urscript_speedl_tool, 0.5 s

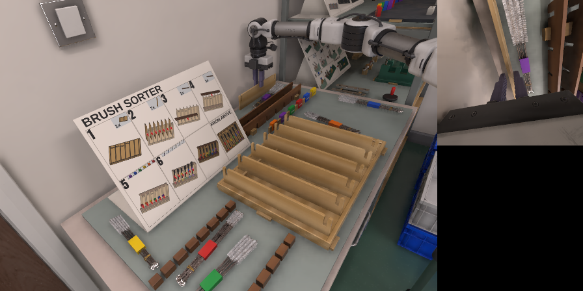R 131 432 1049, 0 100 0, 76 0 -66, 16. Base. Camera 1308, -6 58 81, 99 10 0

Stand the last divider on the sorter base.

speedl(in_tool([0.001, 0.000, 0.015, 0.00, 0.00, 0.00]), a=5)
rq_move(254)
set_base([0.000, 0.000, 0.000])
